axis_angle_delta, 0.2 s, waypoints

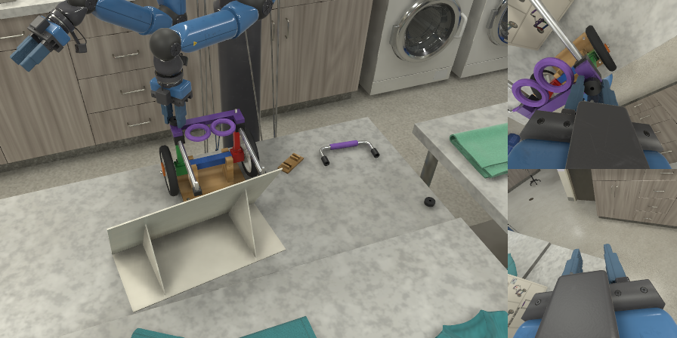R 412 -581 415, 61 -67 -42, -74 -67 0, 40. L 485 -215 260, 0 0 -100, -53 -85 1, 29. Base. Camera 1556 -111 1062, -73 7 -68, 10 100 0

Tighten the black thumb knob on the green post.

right position: 0.0 0.0 0.0; rotation: -0.02 0.02 1.00 0.8
left position: 0.0 0.0 0.0; rotation: 0.00 0.00 -1.00 11.5; gripper: 2.6
base: 0.0 0.0 0.0
